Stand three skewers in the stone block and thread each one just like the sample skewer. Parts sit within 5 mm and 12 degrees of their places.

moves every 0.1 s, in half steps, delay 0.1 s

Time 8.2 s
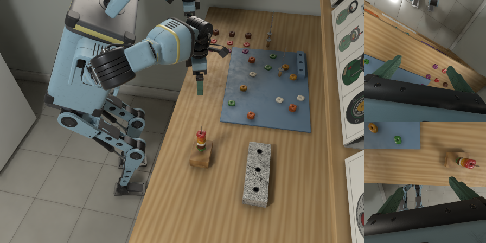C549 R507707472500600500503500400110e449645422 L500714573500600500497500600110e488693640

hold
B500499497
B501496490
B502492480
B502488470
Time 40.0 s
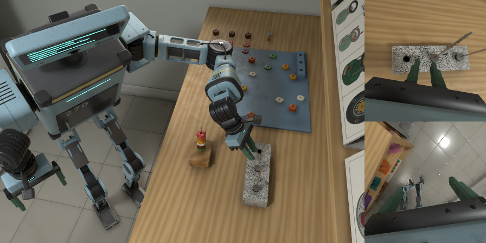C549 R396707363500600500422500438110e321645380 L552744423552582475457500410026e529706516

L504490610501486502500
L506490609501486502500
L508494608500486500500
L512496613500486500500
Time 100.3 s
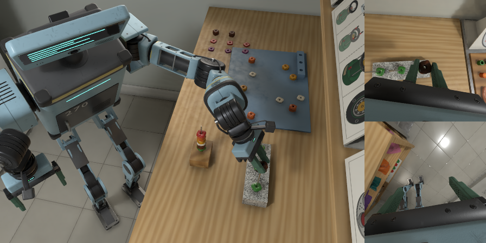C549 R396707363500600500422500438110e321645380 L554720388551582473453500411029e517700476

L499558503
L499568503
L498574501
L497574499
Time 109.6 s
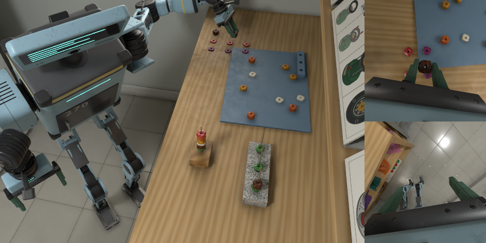C549 R396707363500600500422500438110e321645380 L556740586551582474454500411031e453710601

L501474396e516482501
L500476399e522486500
L499474402e530484498
L502476398e537484497
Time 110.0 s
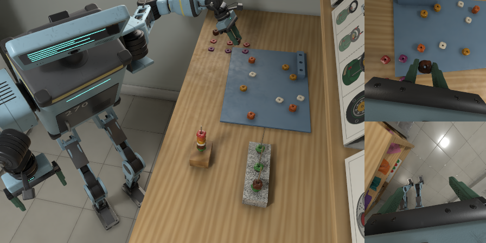C549 R396707363500600500422500438110e321645380 L556735566551582474454500411031e455707601

L503480395e548482493
L500480394e554484491
L499478393e561484487
Re500504500 L499482393e569484481
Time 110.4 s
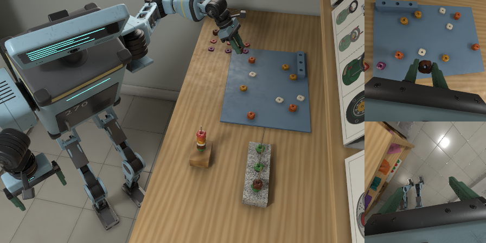C549 R396707363500600500422500438110e321644380 L556729540551582474454500411031e469702598

L501484392e575484475
L500486394e581486466
L502482394e585482459
L501486392e587488451
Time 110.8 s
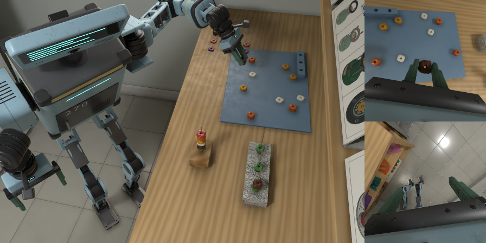C549 R396707363500600500422500438110e321645380 L556726517551582474454500411031e487699591

L500486394
L498486394
L498486394
L499488393
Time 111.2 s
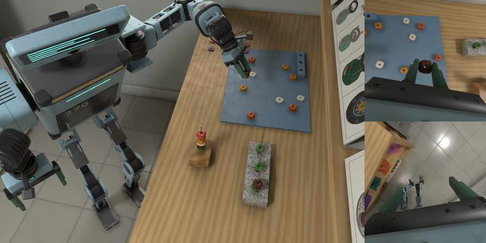C549 R396707363500600500422500438110e321645380 L555723496551582474454500411031e501696581

L500490394
L504492397
L507492398
L506490396
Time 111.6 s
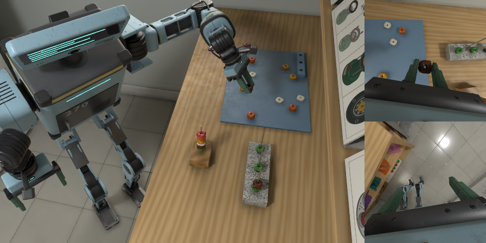C549 R396707363500600500422500438110e321645380 L556721473550582474454500411031e517695562

L503488395e543486400
L501486396
L503486395
L504490393
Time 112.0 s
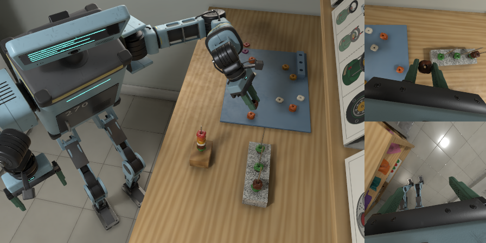C549 R396707363500600500422500438110e321645380 L556718447550582474454500411031e527692534

L505490390
L505492394
L506494401
L508496413
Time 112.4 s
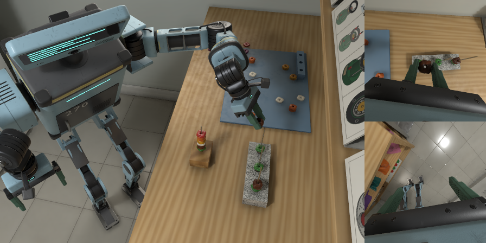C549 R396707363500600500422500438110e321645380 L557716424550582474454500411031e528690510

L508496427e489488429
L506498445
L505498466
L504502487
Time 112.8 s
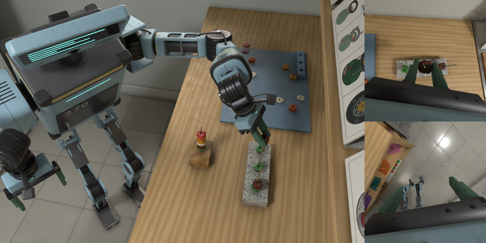C549 R396707363500600500422500438110e321645380 L558715409551582474454500411031e526689498

L503500496
hold
L500500500
hold
L496498502
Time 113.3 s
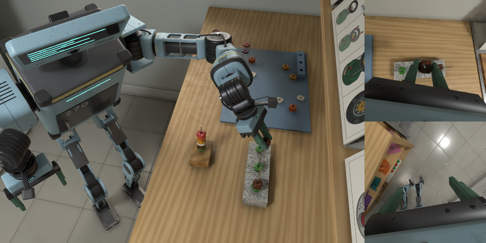C549 R396707363500600500422500438110e321645380 L559716408551582473453500411031e526689498

L494498501
L496500500
L497506499
L498514501
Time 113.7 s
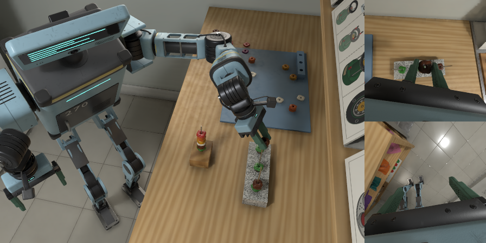C549 R396707363500600500422500438110e321645380 L558716408551582473453500411031e526689498

L498522501
L500532500
L502544499
L502558499
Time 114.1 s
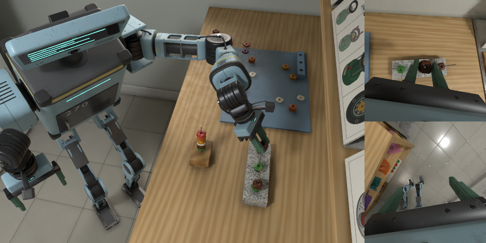C549 R396707363500600500422500438110e321645380 L558723408551582474454500411031e526692499

L499568498
L497572499
L497570499
L498562501
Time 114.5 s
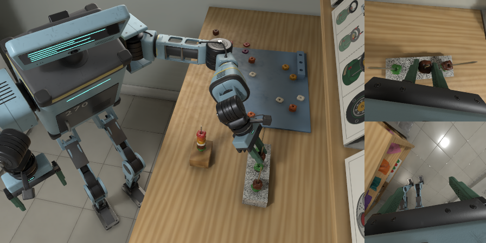C549 R396707363500600500422500438110e321645380 L557738408551582473454500411031e527699499

L502552504e501516506
L502534504
L501516502
L500504500
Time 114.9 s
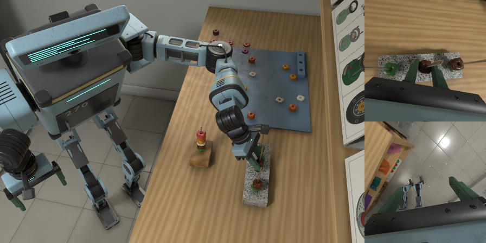C549 R396707363500600500422500438110e321645380 L558746408551582473453500411031e527702500

hold
hold
L500500500500500500517
hold
L499500498
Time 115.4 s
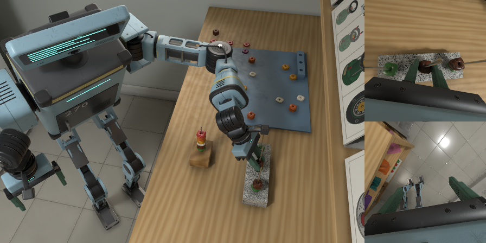C549 R396707363500600500422500438110e321645380 L558746408551582473454500411045e527702500

hold
L493496504
L481488512
L469476527
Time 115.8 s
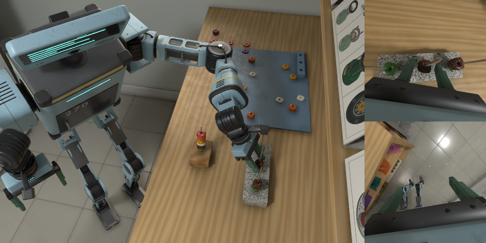C549 R396707363500600500422500438110e321645380 L556746409551582473453500411048e527701501

L458464546
L457454565500504500500
L460448581500506500500
L469446590501506502500
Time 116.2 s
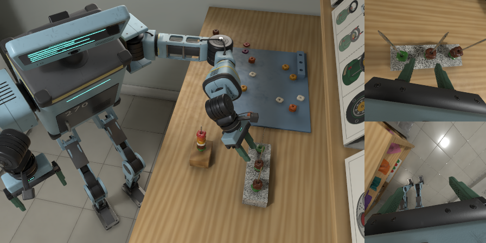C549 R396707363500600500422500438110e321645380 L548737420551582472452500412048e529698515

L475446591501506502500e498476593
L480452593501506502500e492478594
L484458596501508502500e485484598
L488462600501508502500e476490599
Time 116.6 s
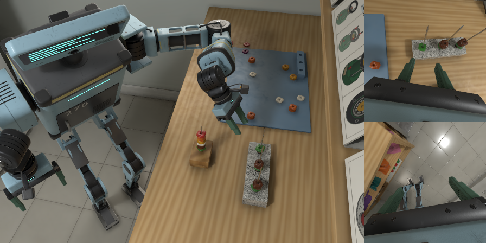C549 R396707363500600500422500438110e321645380 L543726440549582470448499415048e527694535

L493462605500506500500e468494606
L494466608502506499500e459498608
L492468612503506501500
L491468610501506502500
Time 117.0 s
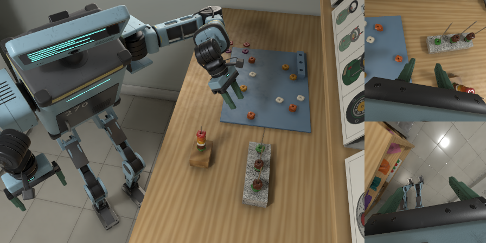C549 R396707363500600500422500438110e321645380 L541718463548582467443500418048e519693559

L493470605500508500500
L493474602500508500500
L493478605501506502500e422518585
L494480606501506502500e417526576
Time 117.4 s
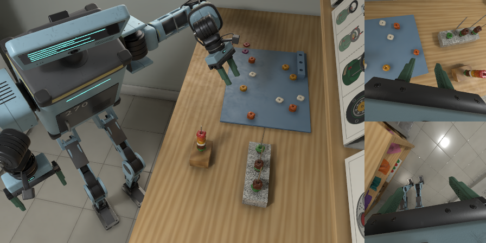C549 R396707363500600500422500438110e321645380 L539712486546582465439500421048e503696579

L494482606500506500500e415530566
L495482606500506500500e417530553
L498484606501506502500e421530547
L499488608500506500500e423530534
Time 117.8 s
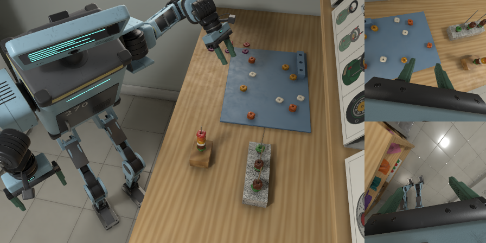C549 R396707363500600500422500438110e321645380 L538708510544582462435500424048e484703592

L498490606502508499500e428532530
L495492606502508499500e435530522
Re500496500 L496494603501506502500e445526515
L498494606501506502500e452522511
